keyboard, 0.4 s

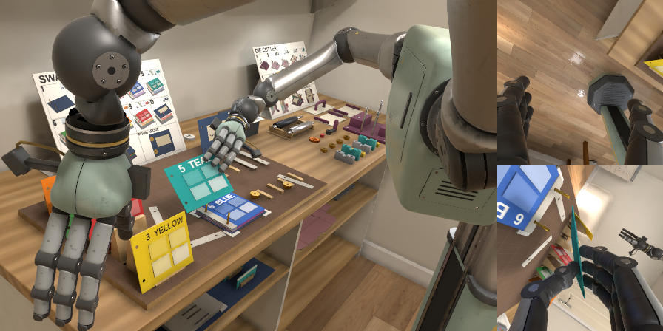R -17 467 973, -27 30 -92, 45 -80 -39, 0, tips 0 -9 144, 23 7 146, 0 7 146, -23 5 146. L -122 341 409, 0 100 0, 16 0 99, 126, tips 0 76 145, 23 -74 147, 0 -74 147, -23 -74 147. Base. Camera 610, 6 43 90, 99 -14 0

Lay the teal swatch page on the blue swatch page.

R> d55 f25 w39 k17 l28
